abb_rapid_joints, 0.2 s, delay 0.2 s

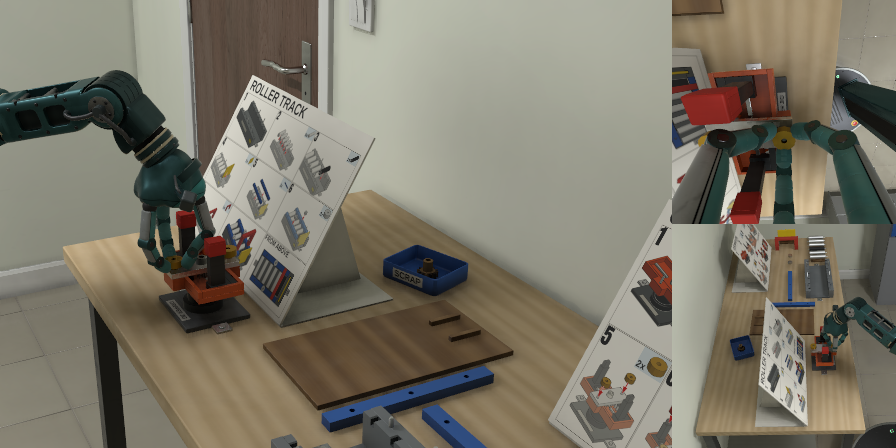R joints 71 4 100 8 -65 167, 224 -364 93, 0 0 -100, -52 85 0, 20, tips 0 -18 152, 15 9 152, -16 9 153. Torso joints 840. Base. Camera -614 -1254 646, 75 54 -38, 59 -81 1
MoveAbsJ [70.5,4.0,99.5,8.4,-64.5,167.2], vmax, fine, tool0;
g_MoveTo 19.5;
Set_thumb [0.0,-18.3,152.2];
Set_index [15.2,8.8,152.1];
Set_middle [-15.9,9.2,152.5];
Set_torso [839.7];
Set_base [0.0,0.0,0.0];

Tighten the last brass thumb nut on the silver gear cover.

MoveAbsJ [70.6,4.2,99.3,8.7,-64.5,166.7], vmax, fine, tool0;
g_MoveTo 22.9;
Set_thumb [0.0,-19.6,152.2];
Set_index [17.0,10.2,152.4];
Set_middle [-17.4,10.5,152.8];
